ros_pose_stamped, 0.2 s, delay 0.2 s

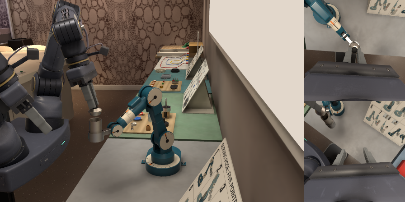R 350 -351 1195, 37 33 -87, 66 -75 0, 56. L 398 -136 1177, 25 0 -97, 1 -100 0, 16. Base. Camera 708 -935 1443, -15 94 -30, 99 15 -3
right_pose: {position: {x: 0.3495, y: -0.3514, z: 1.1948}, orientation: {x: -0.903, y: -0.342, z: -0.242, w: 0.093}}
right_gripper: {position: 0.0563}
left_pose: {position: {x: 0.3976, y: -0.1356, z: 1.1773}, orientation: {x: -0.992, y: -0.005, z: -0.125, w: 0.001}}
left_gripper: {position: 0.0162}
base: {forward: 0.0000, left: 0.0000, turn_left: 0.000}

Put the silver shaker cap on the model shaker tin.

right_pose: {position: {x: 0.3496, y: -0.3514, z: 1.1947}, orientation: {x: -0.903, y: -0.343, z: -0.242, w: 0.093}}
left_pose: {position: {x: 0.3961, y: -0.1353, z: 1.1580}, orientation: {x: -0.993, y: -0.006, z: -0.116, w: -0.007}}
left_gripper: {position: 0.0084}
base: {forward: 0.0000, left: 0.0001, turn_left: 0.000}
